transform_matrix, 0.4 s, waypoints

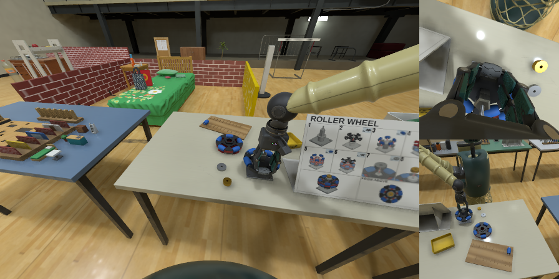R 519 -219 93, 0 0 -100, 16 99 0, 52. Base. Camera 137 -1 493, 80 -1 -60, -1 -100 0
matrix: -0.987 0.160 -0.003 0.519 0.160 0.987 -0.003 -0.219 0.002 -0.003 -1.000 0.093; gripper: 0.052
base: 0.000 0.000 0.000

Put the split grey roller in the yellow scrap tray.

matrix: -0.987 0.160 -0.001 0.519 0.160 0.987 -0.002 -0.220 0.001 -0.002 -1.000 0.086
